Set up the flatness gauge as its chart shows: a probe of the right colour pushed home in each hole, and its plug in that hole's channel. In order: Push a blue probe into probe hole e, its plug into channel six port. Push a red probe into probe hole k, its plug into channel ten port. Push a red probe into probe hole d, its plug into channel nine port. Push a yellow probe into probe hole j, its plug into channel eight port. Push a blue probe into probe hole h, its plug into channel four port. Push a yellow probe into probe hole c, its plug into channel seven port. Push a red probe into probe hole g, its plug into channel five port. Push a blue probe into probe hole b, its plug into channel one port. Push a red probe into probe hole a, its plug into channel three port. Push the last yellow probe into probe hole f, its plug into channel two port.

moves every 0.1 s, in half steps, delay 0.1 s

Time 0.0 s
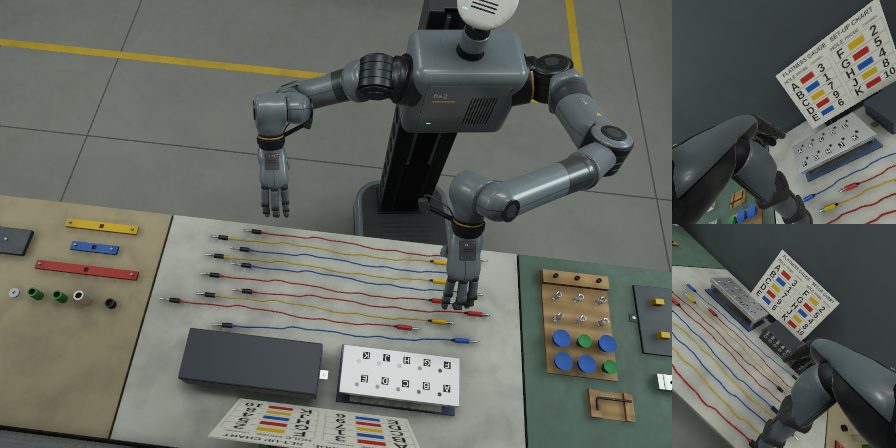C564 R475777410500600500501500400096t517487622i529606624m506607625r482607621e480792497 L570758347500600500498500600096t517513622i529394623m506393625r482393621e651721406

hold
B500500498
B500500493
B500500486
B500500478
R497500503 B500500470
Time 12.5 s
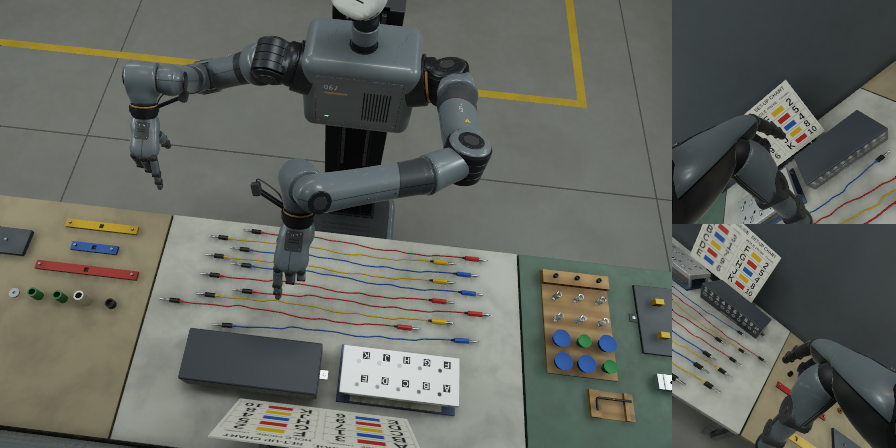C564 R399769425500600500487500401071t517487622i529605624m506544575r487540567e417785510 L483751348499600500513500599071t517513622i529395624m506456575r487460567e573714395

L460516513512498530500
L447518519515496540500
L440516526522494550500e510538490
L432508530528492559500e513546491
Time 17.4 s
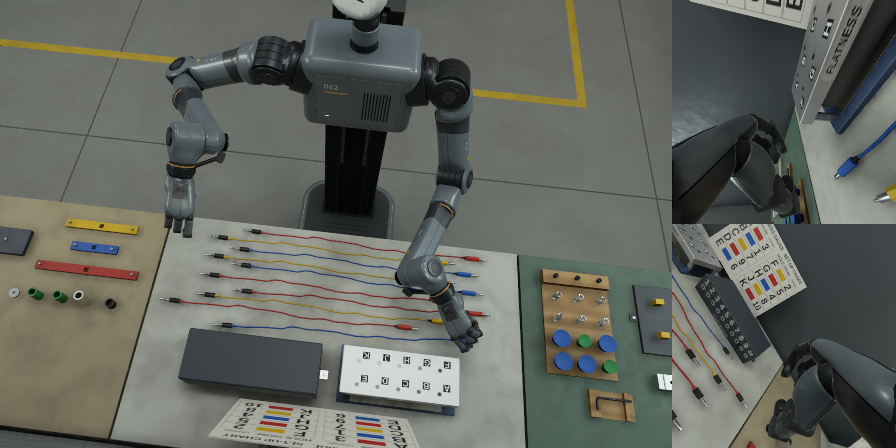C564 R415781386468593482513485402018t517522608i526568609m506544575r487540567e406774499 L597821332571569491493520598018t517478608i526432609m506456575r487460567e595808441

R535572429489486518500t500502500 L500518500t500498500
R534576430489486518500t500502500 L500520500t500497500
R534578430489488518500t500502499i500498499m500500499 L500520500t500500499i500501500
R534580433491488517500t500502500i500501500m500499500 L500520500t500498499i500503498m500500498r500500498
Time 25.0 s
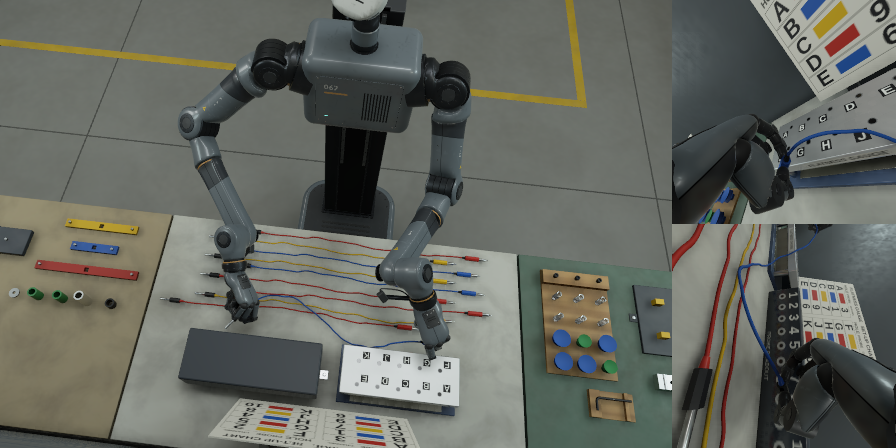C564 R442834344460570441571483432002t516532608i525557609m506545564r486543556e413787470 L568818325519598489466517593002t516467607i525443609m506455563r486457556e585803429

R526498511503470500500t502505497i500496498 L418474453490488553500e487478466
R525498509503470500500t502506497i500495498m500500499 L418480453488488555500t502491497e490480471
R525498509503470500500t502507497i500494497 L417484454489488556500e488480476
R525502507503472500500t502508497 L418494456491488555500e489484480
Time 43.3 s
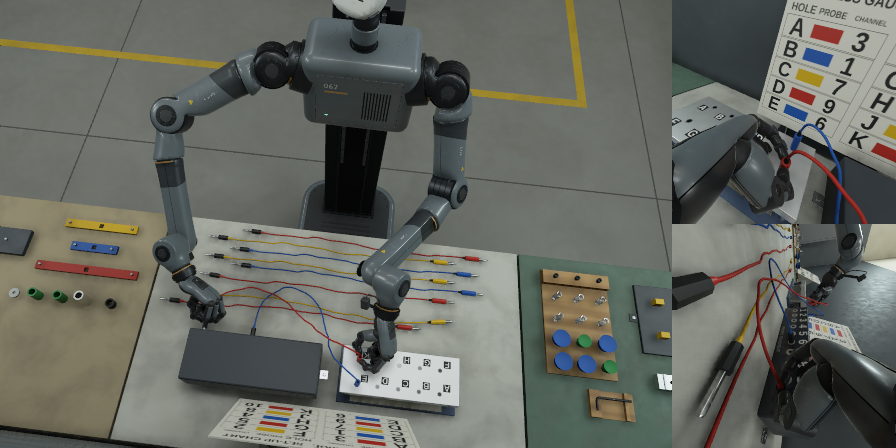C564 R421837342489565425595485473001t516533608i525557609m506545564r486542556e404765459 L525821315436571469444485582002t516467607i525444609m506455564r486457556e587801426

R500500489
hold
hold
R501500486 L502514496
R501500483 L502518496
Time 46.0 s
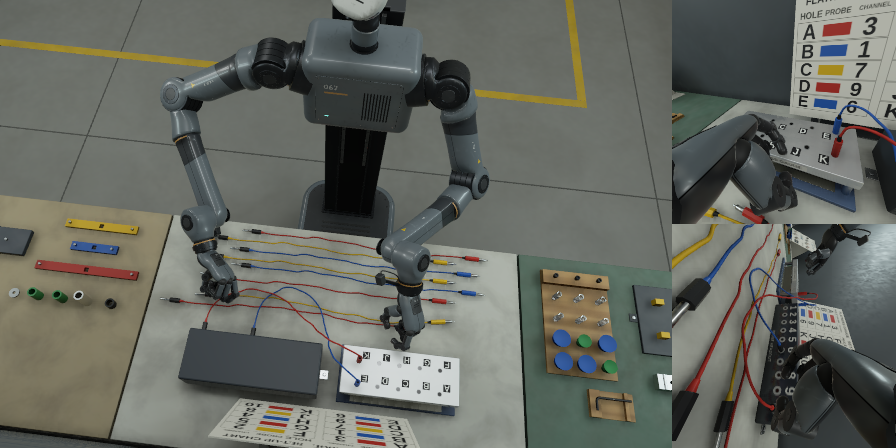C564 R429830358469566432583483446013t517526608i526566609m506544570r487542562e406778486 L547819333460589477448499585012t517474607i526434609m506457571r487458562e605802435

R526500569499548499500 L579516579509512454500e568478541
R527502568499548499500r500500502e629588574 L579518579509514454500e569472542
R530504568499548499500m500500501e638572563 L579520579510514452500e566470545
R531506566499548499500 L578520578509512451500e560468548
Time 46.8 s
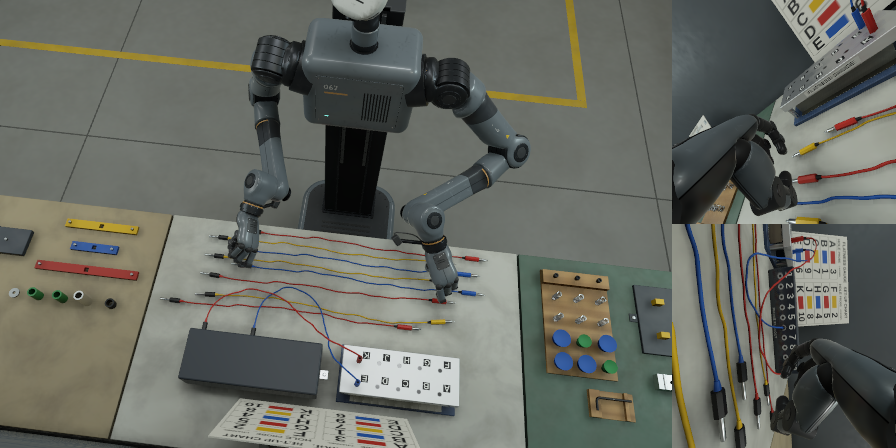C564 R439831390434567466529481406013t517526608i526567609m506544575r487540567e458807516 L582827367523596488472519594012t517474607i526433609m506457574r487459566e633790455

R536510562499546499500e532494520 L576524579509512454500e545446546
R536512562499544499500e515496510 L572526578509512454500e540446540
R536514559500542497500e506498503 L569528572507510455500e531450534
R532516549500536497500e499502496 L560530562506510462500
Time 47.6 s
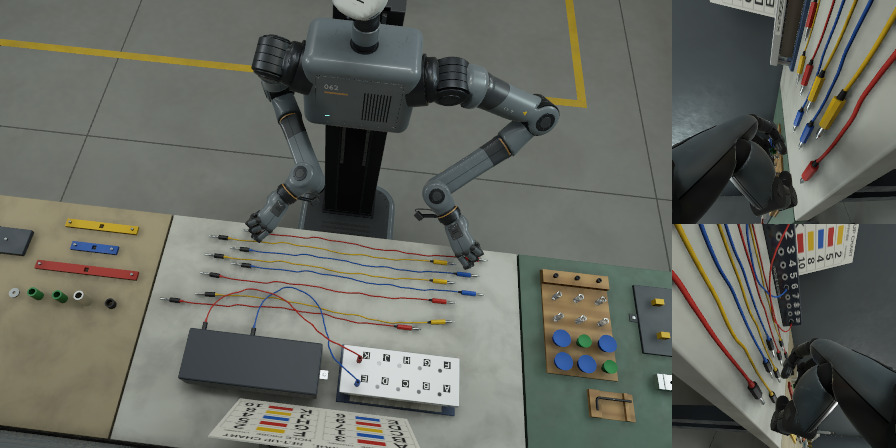C564 R450837414427569505475480405013t517526608i526567609m506544575r487540567e465805520 L611837394570570488498519598012t517474607i526433609m506457574r487459566e646772470

Re497502497
R503502500500500500500
hold
R500500500
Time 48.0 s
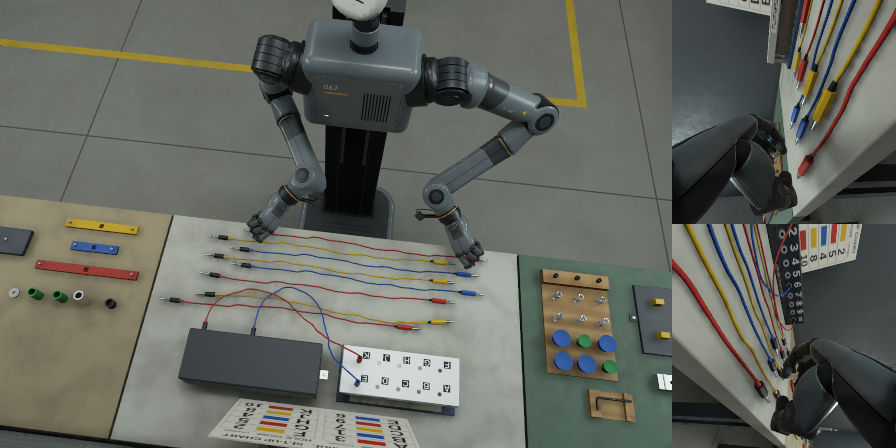C564 R450838415428569506474480405013t517526608i526567609m506544575r487540567e464806520 L612838394571570488498519598012t517474607i526433609m506457574r487459566e646772470

hold
hold
L499498499
hold
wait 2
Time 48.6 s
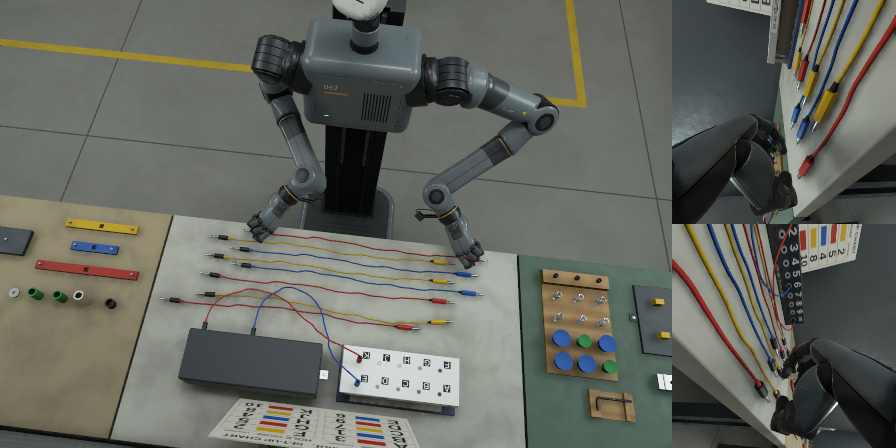C564 R450838415428569506474480405013t517526608i526567609m506544575r487540567e464806520 L612838394571570488498519598012t517474607i526433609m506457574r487459566e646772470

R500506500 L499508501
R500514500 L499516501
R500522500500502500500 L499522501
R500524500 L499526501
R500526500 L500528500501500499500
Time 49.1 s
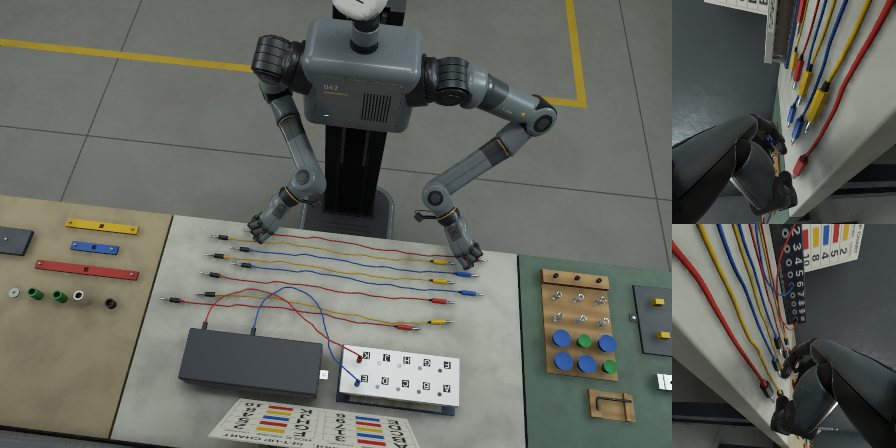C564 R450841415428569506473480406013t517526608i526567609m506544575r487540567e464806519 L612841395571570488498519598012t517474607i526433609m506457574r487459566e645774470

R500524500 L500526500
R500518500 L500518500
R500510500 L501510501
R500506500 L500506500
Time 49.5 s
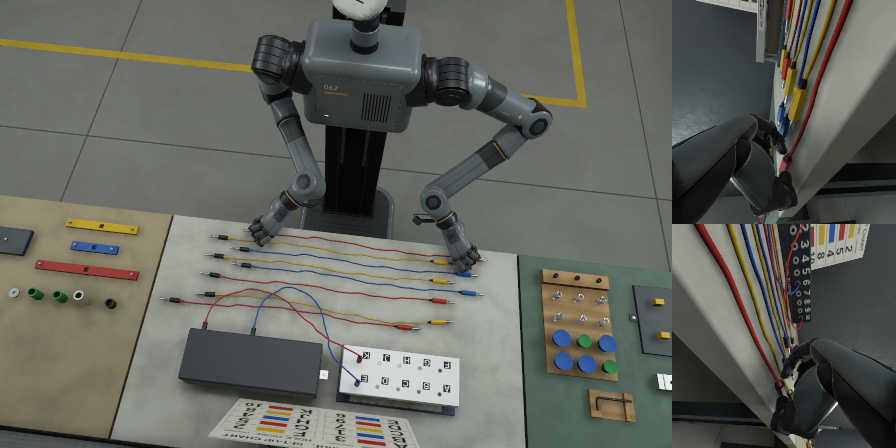C564 R450846415428569506473480406013t517526608i526567609m506544575r487540567e464806519 L612846395571569488498519598012t517474607i526433609m506457574r487459566e643777470

hold
hold
Rt501503500i500497500 Lt501498501i500503500
Rt501505500i500495500 Lt501496501i500505500
Ri500494500
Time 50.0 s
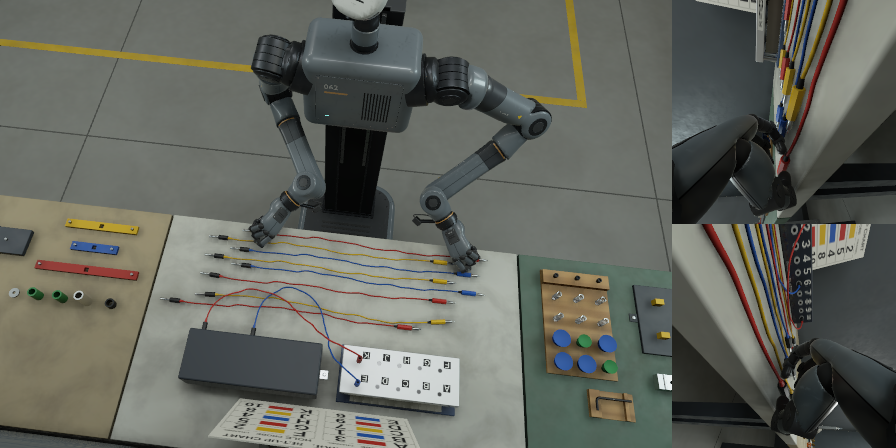C564 R450847415428569506473480406012t517526608i526566609m506544575r487540567e464806519 L612847395571569488498519598012t516473607i526434609m506457574r487459566e643777470

Ri499494500 L501504501t501497500i500505500
Ri500494500 Li500505500
Rt500501500i500494500 Lt500498500i499505500
R500504500t500502500i500494500 Lt500498500i499505500
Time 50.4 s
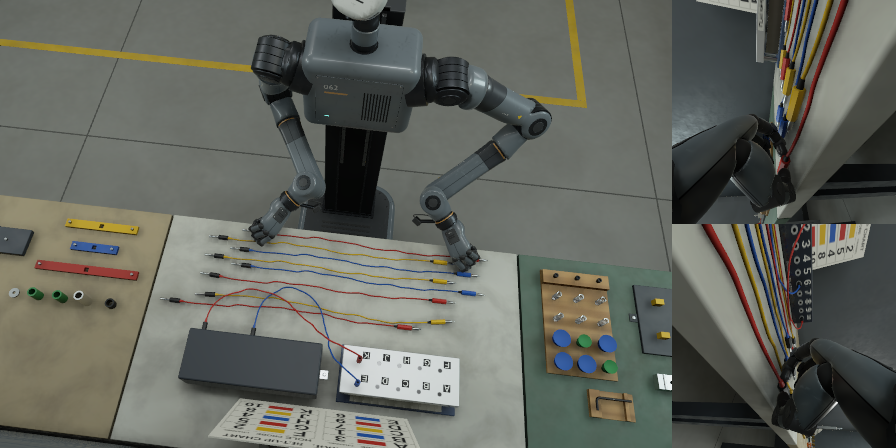C564 R450847415428569506473480406004t518531608i525559609m506544575r487540567e464806519 L611846394571569488498519598005t517469608i525439609m506457574r487459566e643777470

Rt500499499i500498499 Lt500497500i499505500
R500506500500500500500t500502498i500497498m500500498r500500499 Lt500501500i500501500
Rt501504497i500495496m500500497r500500497 Lt501499499i500502499r500500499
Rt501506497 Lt501496497i500504497m500500497r500500497
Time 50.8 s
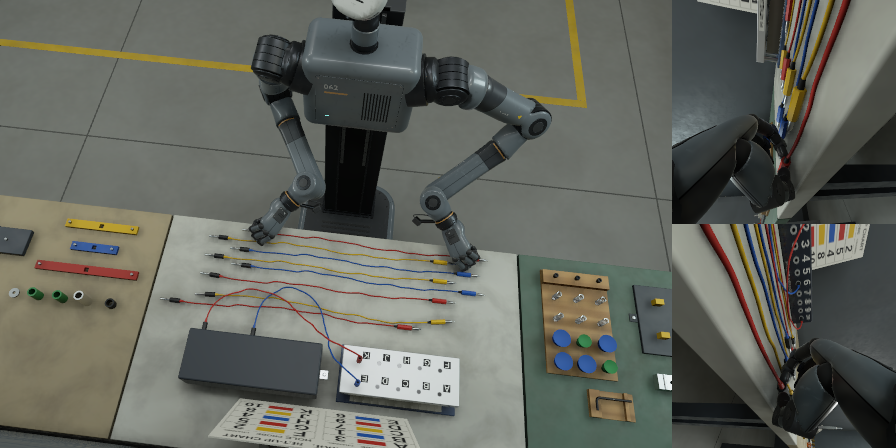C564 R450847414428569506473480406003t517530608i525557609m506544575r487540567e464806519 L611846394571569488498519598003t517468608i525442609m506457574r487459566e643777470

Rt501506498i500494497m500500497r500500497 Lt501494497i500505497
Rm500500497r500500497 Lm500500497r500500497
Rm500500497r500500497 Li500506498m500500497r500500497
Rm500500497r500500497 Lm500500497
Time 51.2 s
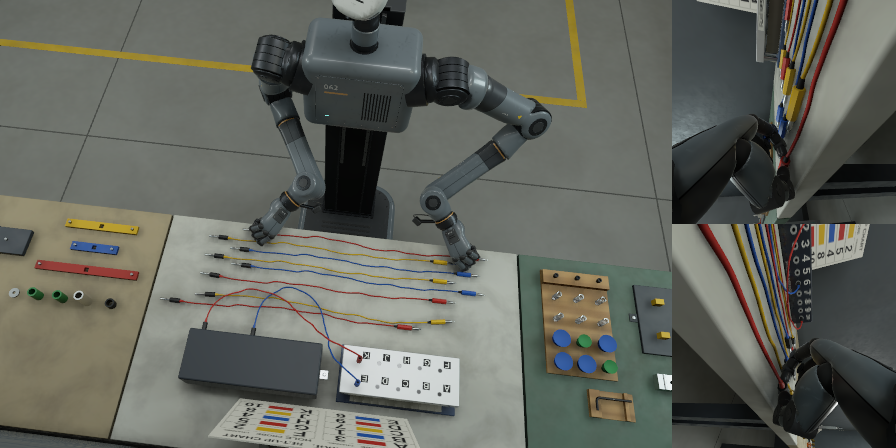C564 R450847414428569506473480406002t517532607i525556608m506544571r487541563e464806519 L612847394571569488498519598001t517467607i525442608m506457572r487459563e643777470

Rm500500497r500500497 Lm500500497r500500497
Lt501495499m500500497r500500497
Rt501506498i499493497m500500497r500501497 L501502501t501494498i499507497m500500497
R500494500t501508497i499491496m500500497 L500494500501500501500t501492497i499508496m500500497r500499498
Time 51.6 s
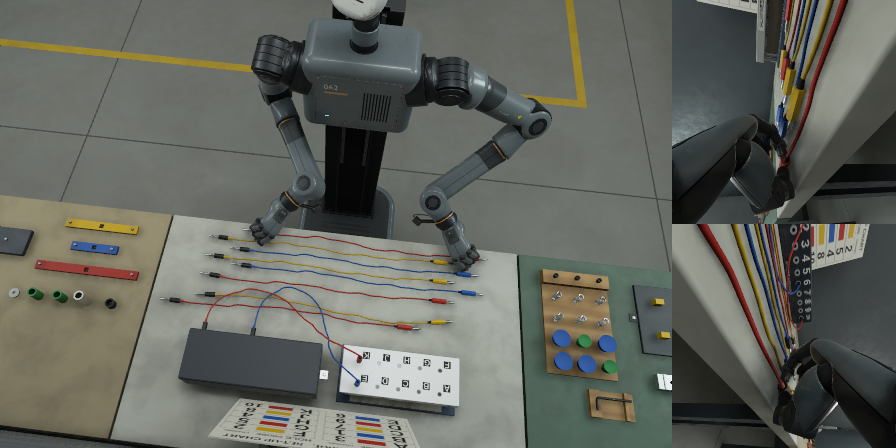C564 R450847414428569506473480406002t517532607i525556608m506544567r487541559e464806519 L611846394571569488498519598001t517467607i525442608m506457568r487459560e643777470

R499484499501498501500 L497482497500500503500i499509496m500500497r500499498
R496468490503492503500m500501498r500501499 L488464484498498507500i499508496m500499498
R492458480503484503500t502505499i500495497 L476450468498496515500t502496499i500505498r500499498
R487456466506474503500t502504499 L460444445496494525500t502497499m500499499r500499499
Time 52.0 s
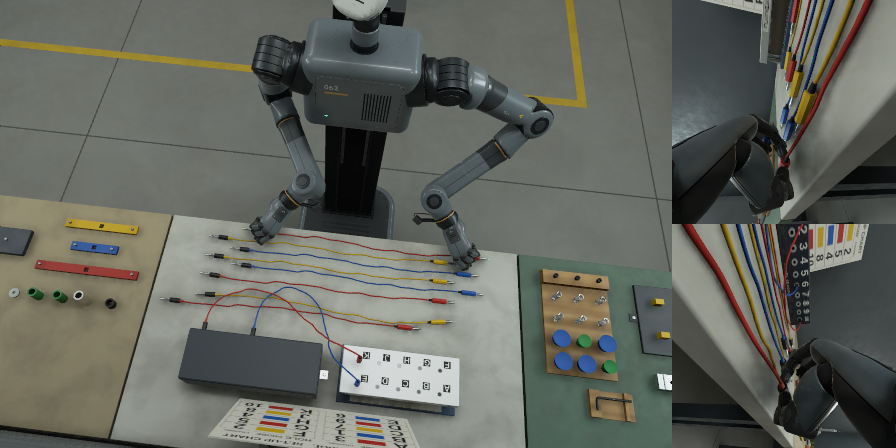C564 R450843414427568505476481405002t516532607i525556609m506544564r487542557e463806519 L610843393569571488497519598001t516467607i525443609m506456564r487458557e644776470

R483464456508466506500 L447446429493492534500m500499500r500499500e487520466
R482474448510462507500t501506498i499494497 L439452417493490539500e478534455
R481482444510460507500t501507498i499493496 L437458411493488542500t501496499e468542451
R481486444510458507500 L435462410494488544500t501495498i500505497
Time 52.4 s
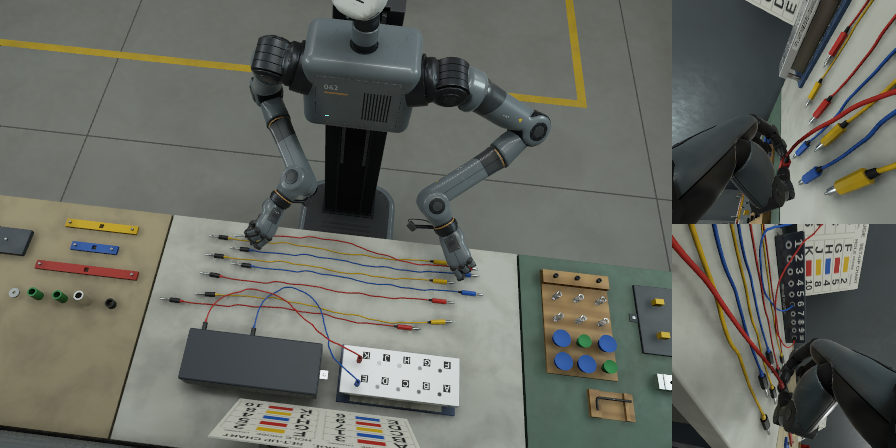C564 R447835404425566492498486401002t517531607i525556609m506545564r486542557e455806516 L599832379552585489486521597002t517468607i525443609m506455564r486457557e641780463

R482490446510456507500t502508497i499491495 L435466410494490544500t501493498i499506496
R482494446508456506500t502509496i499490494r500501500 L434470411491490544500i499507496
R482494446510458505500 L435472413491490544500t502492497i500508495e450534443
R482496446511458506500 L435472413491490544500t502491497i499509495m500500499e450526440
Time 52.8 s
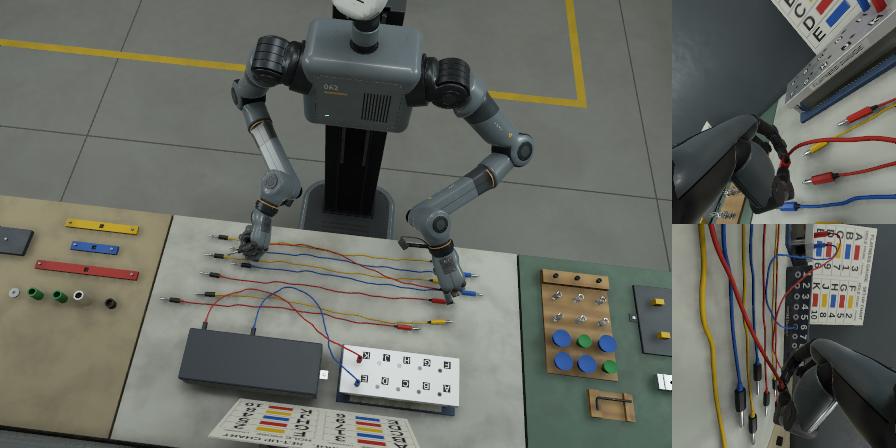C564 R443833392427563473530494405002t517532607i525556609m506545564r486542557e442804511 L584826360523597488472518594002t517467607i525443609m506455564r486457557e631790452

R482496446510458507500 L435474410493488545500e446524441
R481498444510458507500 L435474410493488545500e441520443
R482498446511456506500 L435476413491490544500t502491496i499510494
R482500446511456506500 L435476413491490544500
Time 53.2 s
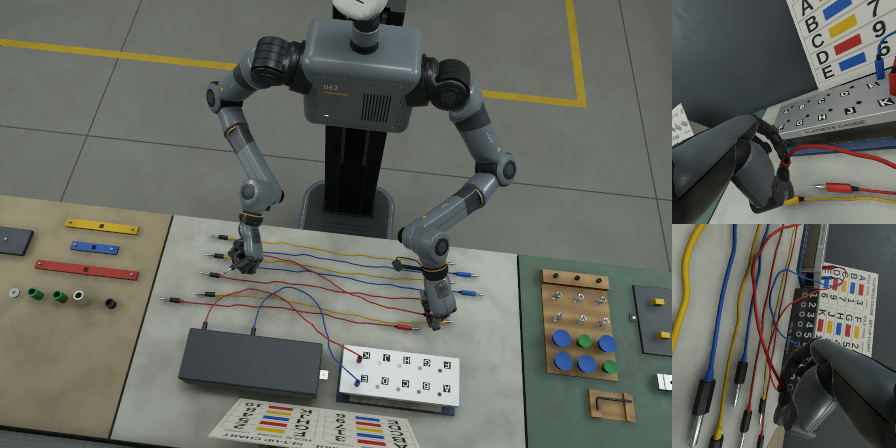C564 R439832379434562457558504418002t517532607i525556609m506545564r486543557e425797501 L569820341492599485459511591001t516467607i525443609m506455563r486457557e619795439

R482500446511458506500 L437478411493488542500
R482502443510458505500 L435480410493488542500
R484504441511456506500 L435482410491488544500e440496452
R482510440511458506500 L437488414491488544500e441492457
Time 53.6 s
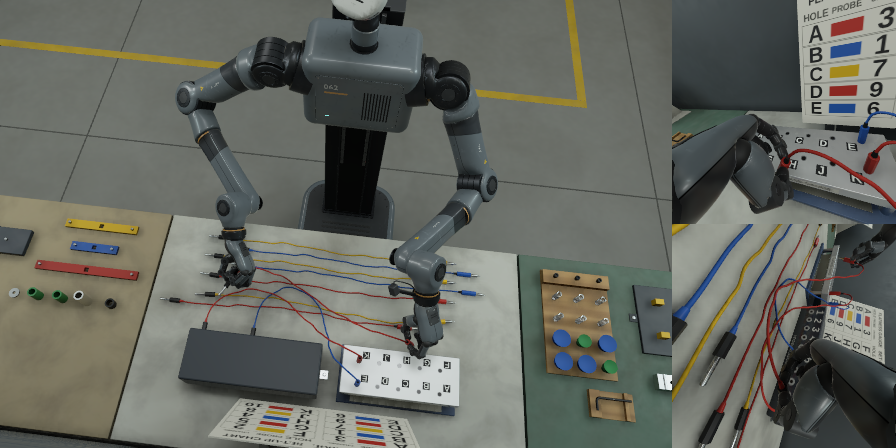C564 R435832366447562443580513441002t517532607i525556609m506545564r486543557e409783488 L553815321463591479450500587001t516467607i525444609m506455563r486457557e605797427

R482514440513460505500 L441492419491488541500e439490461
R484518444510466505500 L449502430493490534500
R483522453507474505500 L462512445493492525500
R490524468504484502500 L479518468495496515500
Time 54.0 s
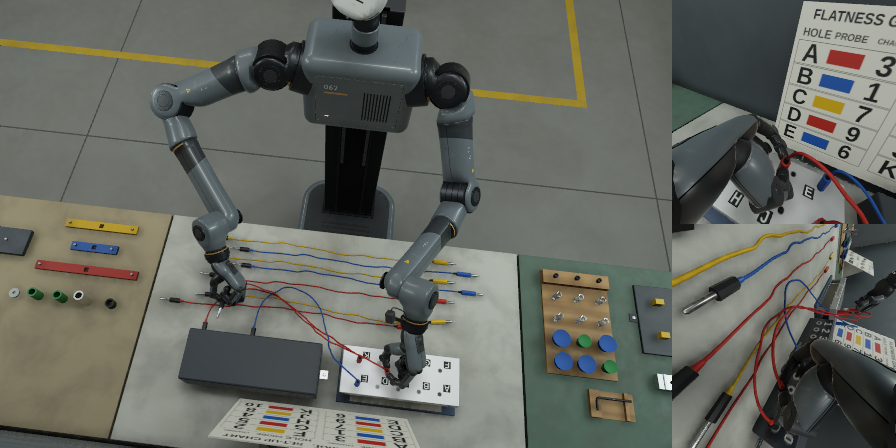C564 R432834353461565434592521467002t516532607i525556609m506545564r486543557e401765469 L539812304440575472445488583001t516467607i525444609m506455563r486457557e592794418

R495516480 L495516488495498507500
Rt503507498i500491495 L501510499t503493497i499508495
R503502500t502504499i499494496 L503504503500498500500t503495499i500505497r500500499
Ri499495497 Lt503496499
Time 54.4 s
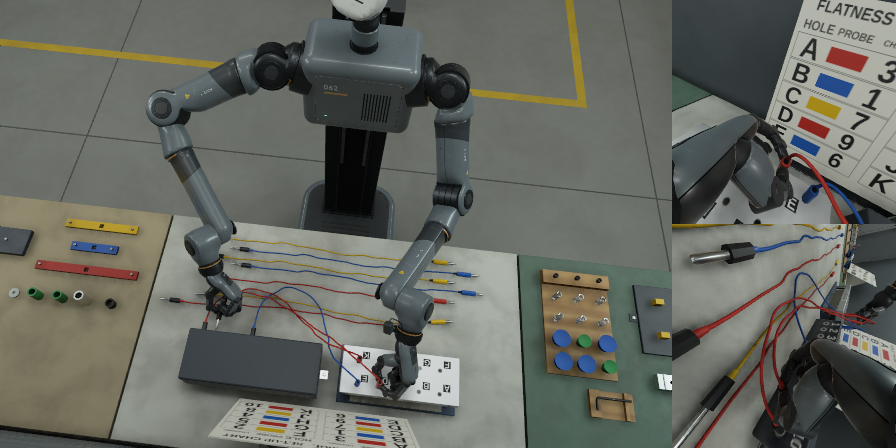C564 R430838348465565433594522473002t517532607i525556609m506545564r486543557e402762462 L536815299435570469445486582001t516467607i525444609m506455563r486457557e588794417

Lm500500501r500501500
Rr500499500 Lr500500501
Rm500500501
L503500500
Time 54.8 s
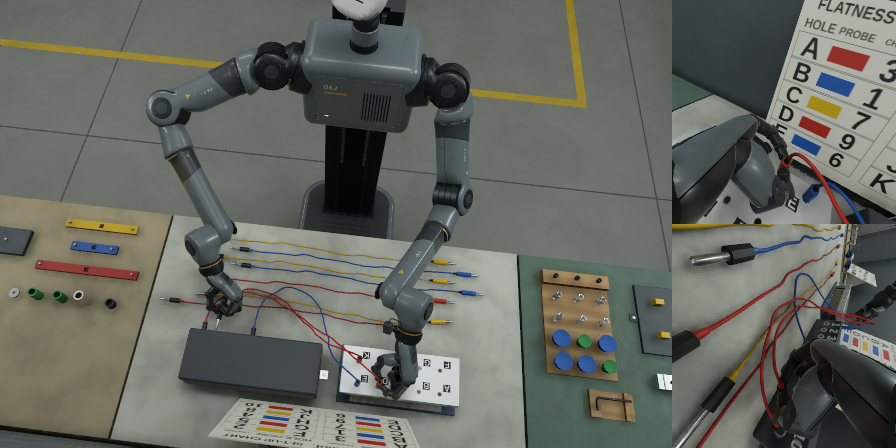C564 R430838348466566433594522473002t517531608i525556609m506545564r486543557e402762462 L536815300436570469444485582002t517468608i525444609m506455564r486458557e588794417

R503500500
hold
hold
hold
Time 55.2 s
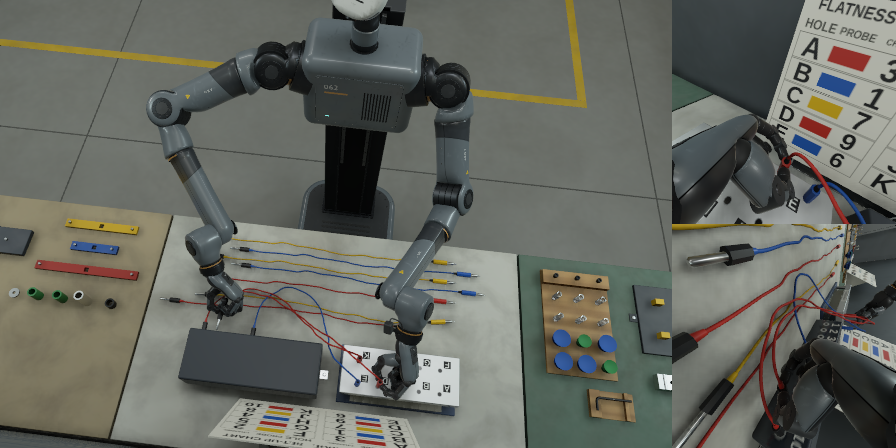C564 R431838348466566433594522473002t517531608i525556609m506545564r486542557e402762462 L536815300436570469444485582002t517468608i525444609m506455564r486457557e588794417

R499498496500496500500 L501502499499500501500
R496498490499492501500 L500506497
R494498484 L500512497
R495500483499498499500 L499516499
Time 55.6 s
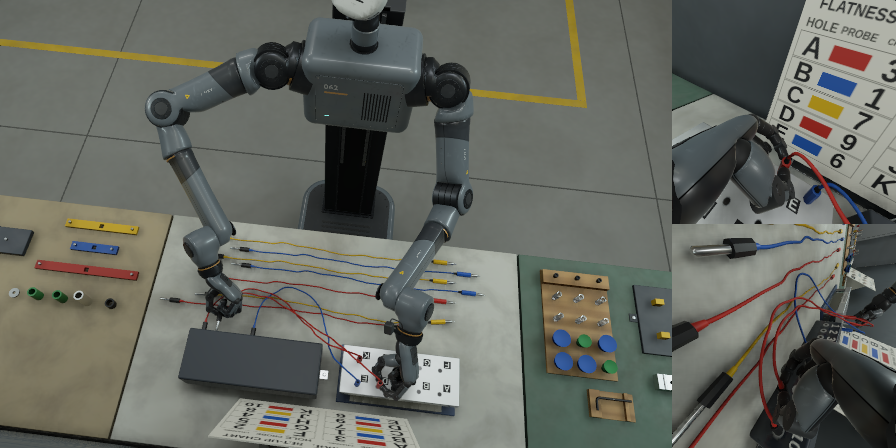C564 R430838346467565431595522476002t517531608i525556609m506545564r486542557e402760460 L536816299435569468444486582002t517468608i525444609m506455564r486457557e588794417

R499498484 L500514500
R500498489 L500512503
L501512501t501494497
Lt501493497i500506497
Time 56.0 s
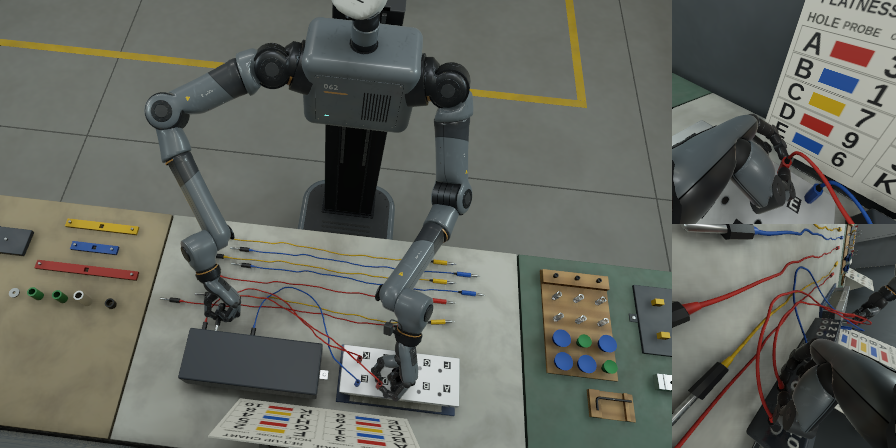C564 R430837343468565431595521476002t517531608i525556609m506545564r486542557e402759457 L536818299435569468445486582002t518468608i525444609m506455564r486457557e588795418

Lt501492497i499507496r500500499
Lt501495499i500505498m500500499
Lt501494498i500505497
Lt501495499
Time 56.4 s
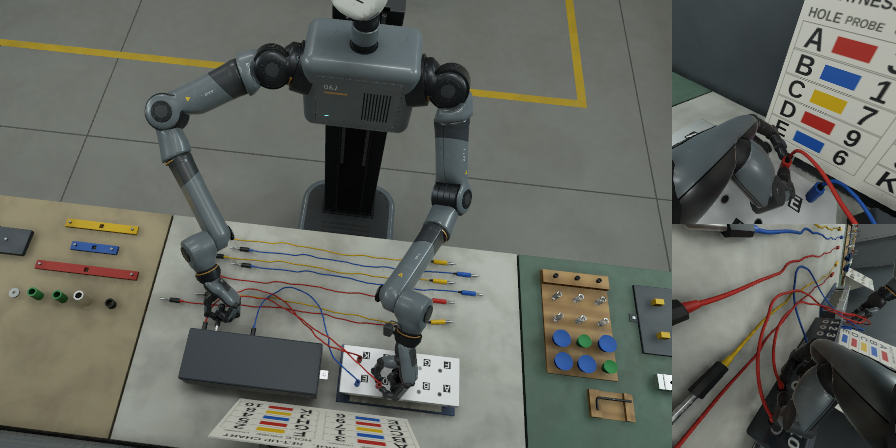C564 R430837343468565431595521476002t517531608i525556609m506545564r486542557e402759456 L536819299435569468445485582002t518468608i525443609m506455564r486457556e588795418

Li500505497
Ri499494496r500500501 L500502500t501494498i500506497m500500501r500500501
R500500494499498501500t502508497i499491494 L500504500t501491496i499509495
R499500490t502510496i499489493 L500508503t501489495i499510494
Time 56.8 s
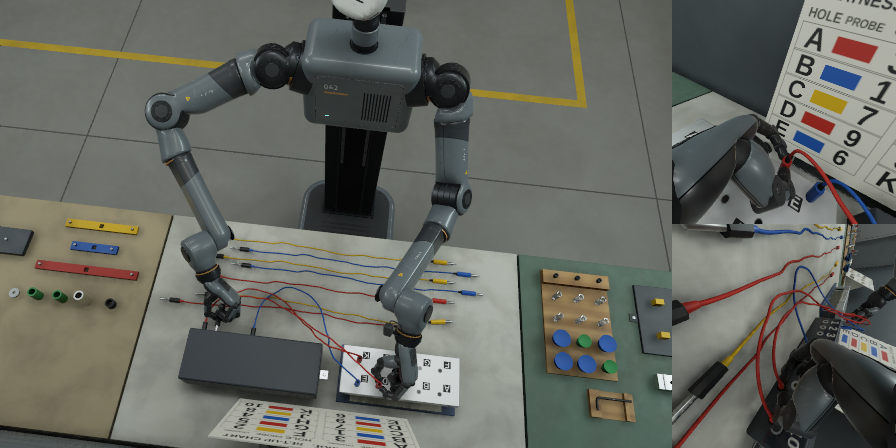C564 R429837343468565431595521477002t517531608i525556609m506545564r487542557e402759456 L536819299435569468444486582002t518468608i525443609m506455563r486457557e588795418

R499498487497498500500t502511496i499488493r500500499 L501512501t502486494i499512492
R499498484496498501500t502512496i499487492m500500499 L500514500t503484493i499514491
R499500484496498501500t502515494i499485490 L499516499t503482491i499516489r500500499
R501502483t503517493i499484489 L500514497t504480490i499518488m500500499
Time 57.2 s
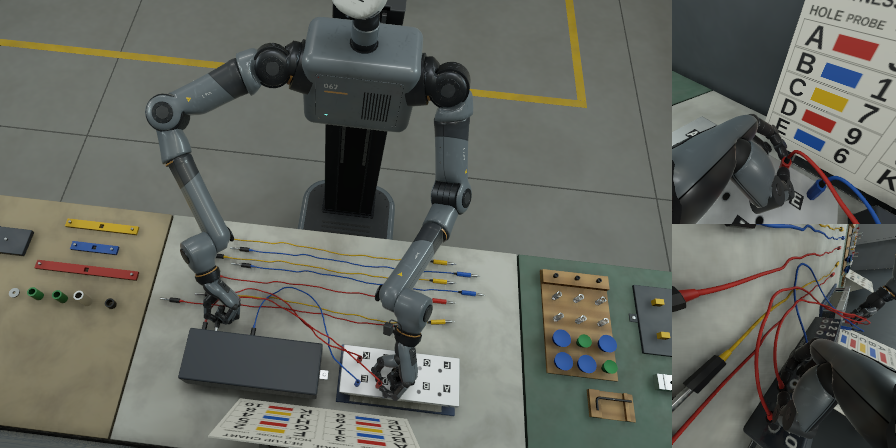C564 R429837341469563429595522477002t517531608i525555609m506545564r486542557e403759455 L536820300435569468445486582002t517467608i525443609m506455564r486457557e588795418

R499502487497498500500t503519491i498482487r500501500 L502510496t504479488i498520485
R500500489t504521490i499480485 L503510497t505478488
Rt504523488i498479483
R500500489 L502512496
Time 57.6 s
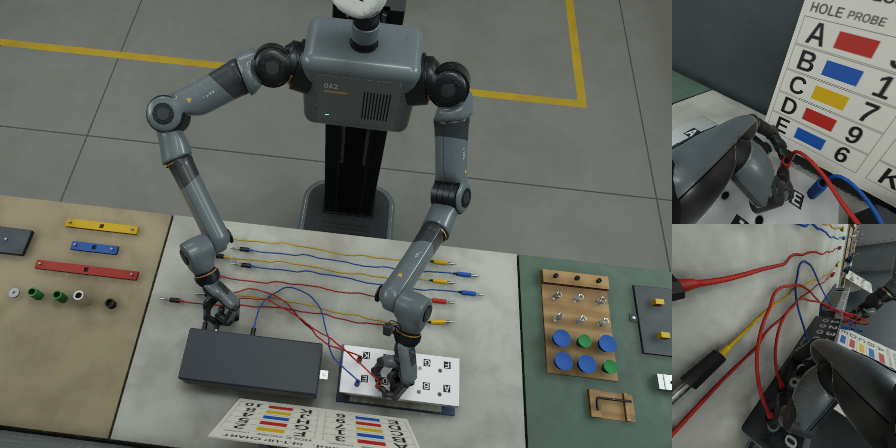C564 R429837340469562428595521478002t517532608i525555609m506545564r486543556e403759454 L536821300435569468445486582002t516467608i525443609m506455563r486457556e587795418

R500500489
hold
hold
R501500486 L500514497
R501500483 L499518496
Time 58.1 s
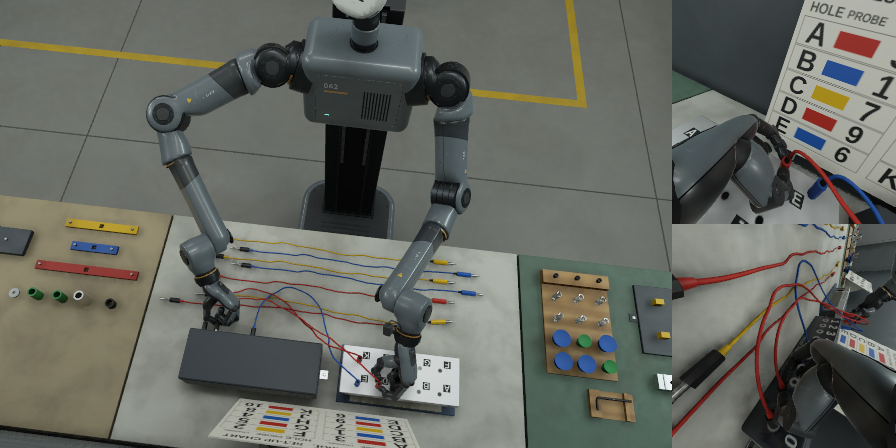C564 R429837340469562428595521478002t517532608i525555609m506545564r486543556e403759454 L536821299435569468445486582002t517467608i525443609m506455563r486457556e587795418

R499502482 L500520494
R499502479 L500524494
R499502476 L500528494
R498502472 L500530494
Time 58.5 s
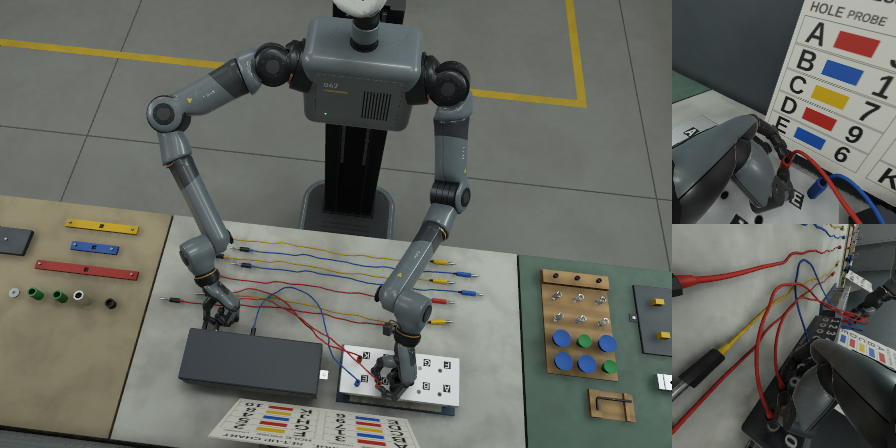C564 R429837340469562428595521478002t517532607i525555609m506545564r486543556e404759453 L536821300435569468445486582002t517467608i525443609m506455563r486457556e587795418

R498502469500500500500t504523488i499479485 L500532494
R498502474 L500530494
R498502480 L499528496
R498502480 L499530496
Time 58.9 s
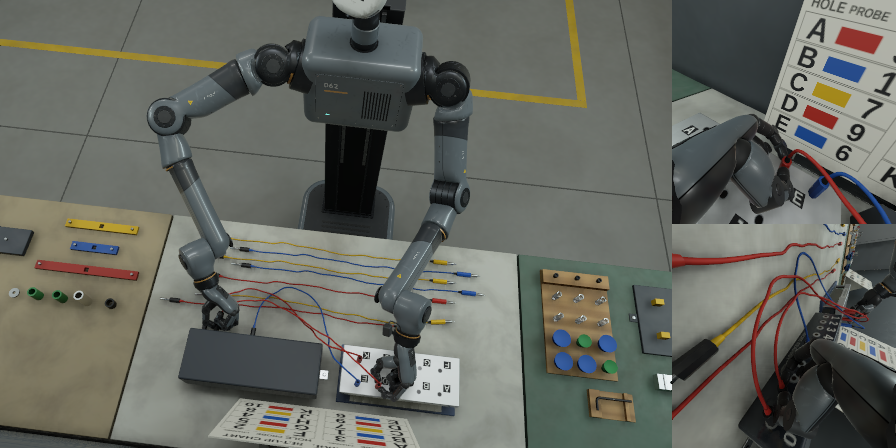C564 R429837337469562428595521478002t517532607i525555609m506545564r486543556e405758450 L536823299435569468445486582002t517467607i525443609m506455563r486457556e587795418

hold
hold
R499502487t503518491i499483489 L502524496t503483492i499516489
R500498494t501506498i500494497 L503514497t501494498i499506497
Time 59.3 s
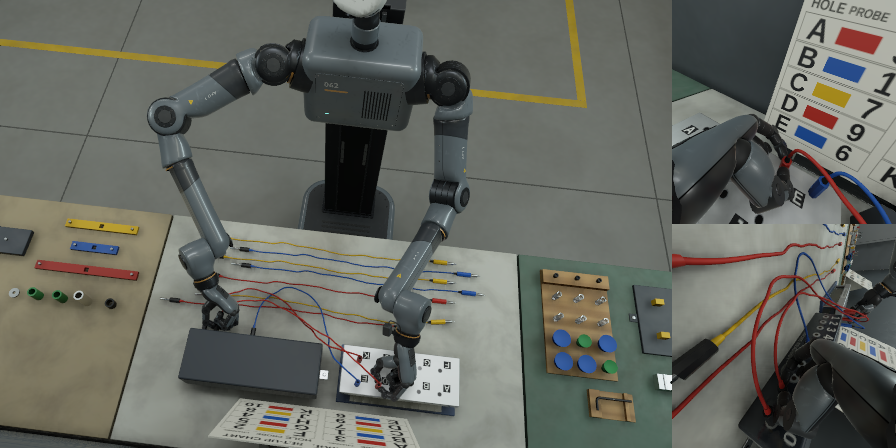C564 R429837337469562428595521478002t517532607i525555609m506545564r486543556e405757450 L536823299435568467445487582002t517467607i525443609m506455563r486457556e586795418

R501490507499504499500t500499500i500501500 L513500502504500496500t500501500i500499500
R505480523499508499500t500498500 L524484511505500493500
R506470536497518497500t500497500i500502500 L539466527505502482500t500502500i500497500e539496504
R500466541495528494500t500497500i500502500 L547460541507506472500t500503500i500495501m500500501r500500501
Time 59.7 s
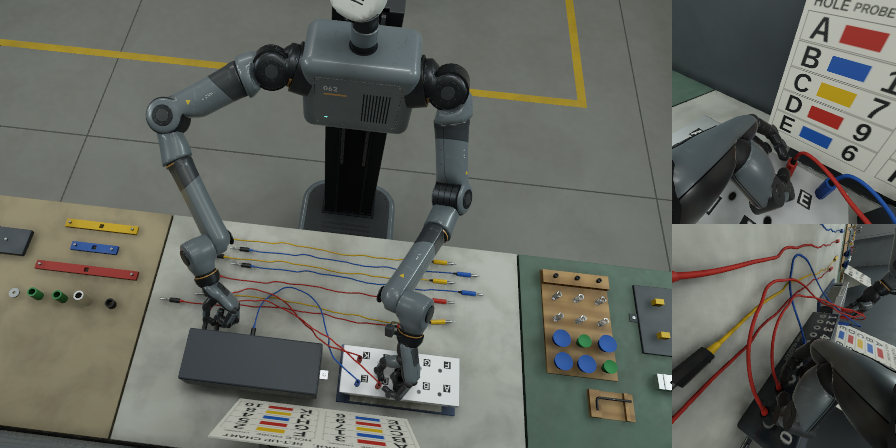C564 R429835340467562429594520474004t517531608i525556610m506545564r486543556e403761456 L539821300438572470444486582003t517468608i525443609m506455563r486457556e589796419

R494474538490540493500t500493500i501510499m500499505r500498504 L549472550510508461500t500507500i501491500m500501505r500501505
R489486529488548490500t500495500i501509499m500498507r500499505 L546486550512508454500t501505500m500502507
R484496523488552490500t501498500m500498507r500499505 L544498547513510450500m500502507r500501505
R485500522489552491500m500500506r500499505 L541506547513510450500m500500506r500501505
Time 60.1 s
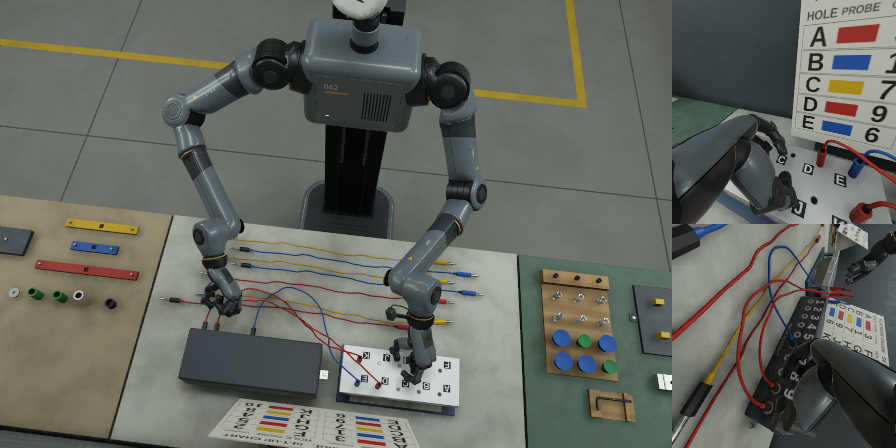C564 R428830348451561437584512446013t517525607i526565609m506543569r487542560e406777471 L550817311461589477446498584012t517474608i526434609m506457569r487458561e598794421

R489500521489552491500m500501505r500499505 L541510550513510450500m500499505r500501505
R491502522488552490500r500499504 L542512551513510450500r500501504
R491504522489554491500 L541518550513510450500e528486501
R489506521489554491500 L536522548513510450500
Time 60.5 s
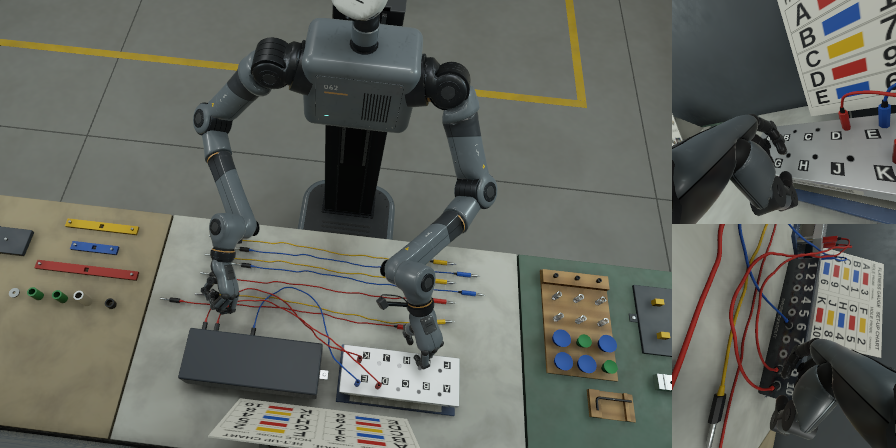C564 R425830353435561454558500419013t518526608i526566609m506544574r487541566e421797480 L560819322494599487453509588013t518474608i526433609m506456574r487460566e604793421

R492504518489552491500 L538524547512508448500
R494506520489552491500 L539528548512508448500
R494506520489550491500 L539530548513508450500
R495508521489550491500 L538532550515508451500
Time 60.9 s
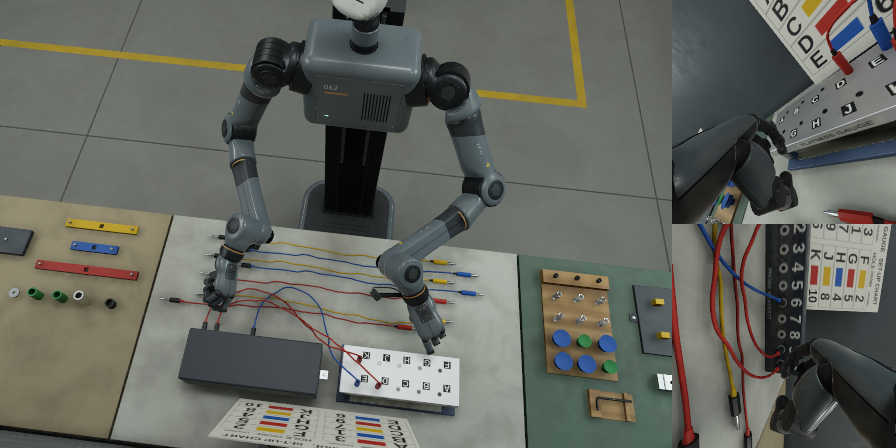C564 R422831358426563476523490403013t518526608i526566609m506544575r487541566e439808481 L570825333531595494464517592013t518474608i526433609m506456575r487460566e609791423

R495510518489550491500r500500501 L536536548513508450500
R495514515492548491500 L534542545512508454500
R497516514493540493500 L530542538510508461500e510498505
R498518513493532495500 L524540529508506468500e506498503
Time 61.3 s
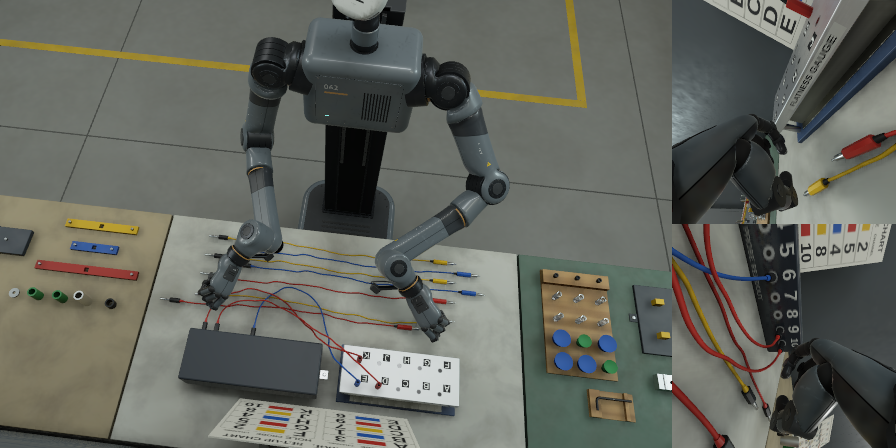C564 R421834363426567498487483402013t518526608i526566609m506544575r487541567e452812477 L579832343562578499477520595013t518474608i526433609m506456575r487460566e612791425

R497520508494522497500e509500489 L512532519506504480500
R498518504497510497500e492498494 L504522510503502492500
R497510503 L501512504502500496500
hold
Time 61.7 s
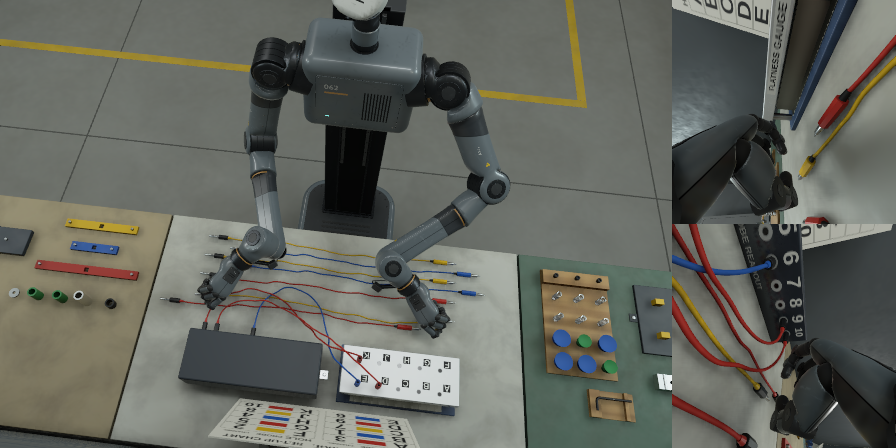C564 R420838365428569505474480406013t518526608i526566609m506544575r487541567e454813474 L582838346572570499482520596013t518474608i526433609m506456575r487460566e612791425

hold
hold
R500506500501494501500 L500508500
R500516500501488501500 L500516500
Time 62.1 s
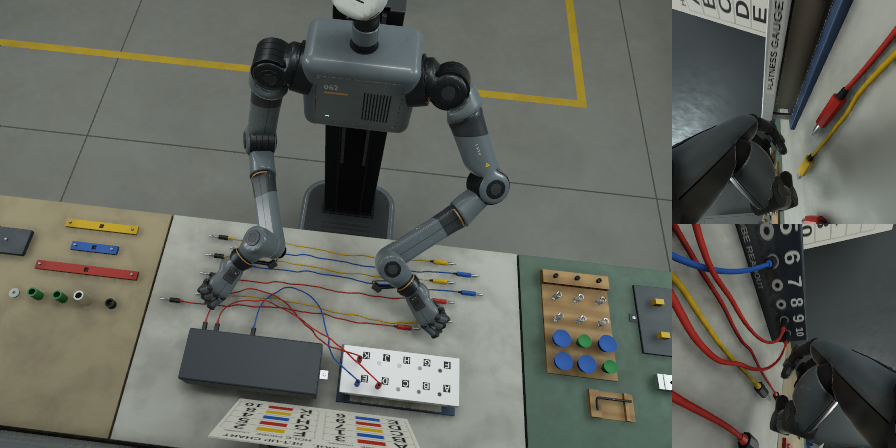C564 R420838365428569504475480405013t518526608i526566609m506544575r487541567e454813475 L582838346572569500482519596013t518474608i526433609m506456575r487460566e612791425

R500522503500486500500 L499522501
R500524503500486500500 L499524501
R501524501500490500500 L500526500
R501526501500494500500 L500524500
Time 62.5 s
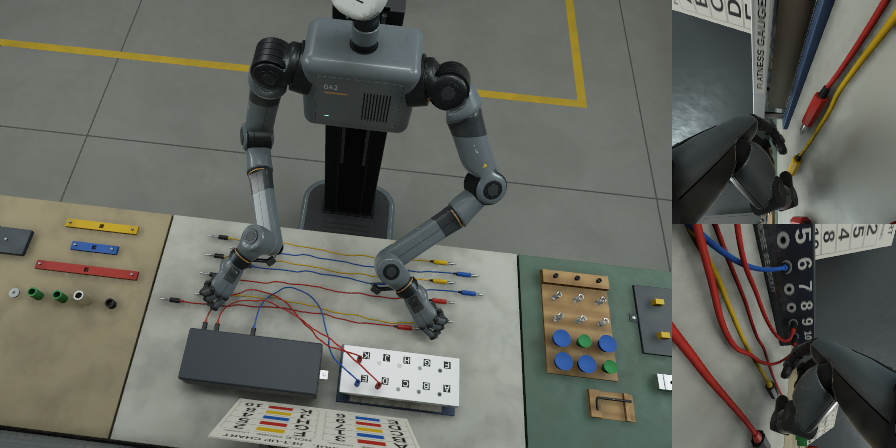C564 R420842365427569498484480403013t518526608i526566609m506544575r487541567e451812478 L582843346572569500482519596013t518474608i526433609m506456575r487460566e611793426

R500520500 L500520500
R500512500 L500512500
hold
hold
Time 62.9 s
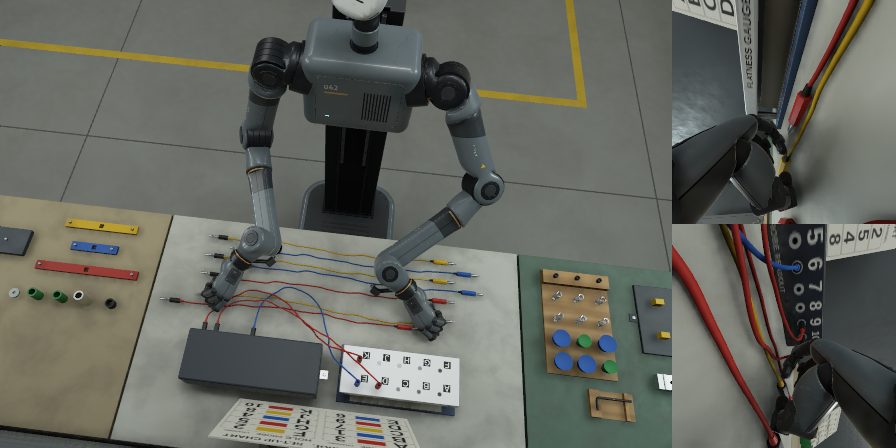C564 R420846365427569496486480403013t518526607i526567609m506544575r487541567e451812479 L582846346572569500482520596013t517474607i526433609m506456575r487460566e609794426

hold
hold
Rt500505500i500495500 Lt500495500i499505500
hold
